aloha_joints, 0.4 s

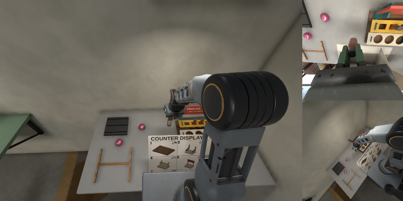R joints -4 14 127 5 27 -13, 450 37 1029, 21 6 -98, 22 -98 -1, 18. Torso joints 592. Base. Camera 19 164 1620, 68 -2 -73, -3 -100 0
[-0.074, 0.248, 2.212, 0.095, 0.472, -0.224, 0.19, 0.592, 0.000, 0.000, 0.000]

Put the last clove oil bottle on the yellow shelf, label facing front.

[0.173, 0.350, 2.091, 0.181, 0.484, -0.496, 0.00, 0.592, 0.000, 0.000, 0.000]
